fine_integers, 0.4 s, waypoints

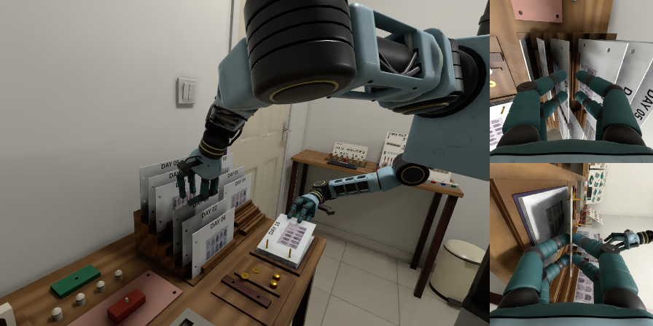R 374 117 59, -28 94 -21, -8 19 98, 0, tips 18 -8 130, 19 7 131, -19 7 130, -19 -8 131. L 424 466 193, 35 16 -92, 83 40 39, 12, tips 18 14 131, 19 -14 131, -19 -14 131, -19 14 131. Base. Camera -101 684 454, 78 -56 -28, -56 -83 8
37385,11736,5891,3614,-22928,-18630,0,1840,-774,13038,1857,732,13064,-1857,675,13032,-1857,-844,13052,42353,46607,19333,15436,24416,4876,1200,1832,1398,13121,1857,-1422,13104,-1857,-1356,13086,-1857,1373,13084,0,0,0

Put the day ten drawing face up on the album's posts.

37170,12106,4582,3590,-25255,-15684,548,1840,-1026,13006,1857,1133,12964,-1857,1099,12997,-1857,-1073,13011,42581,46524,16746,15435,24408,4882,1229,1834,1414,13127,1857,-1453,13151,-1857,-1419,13133,-1857,1388,13131,-1,2,-2
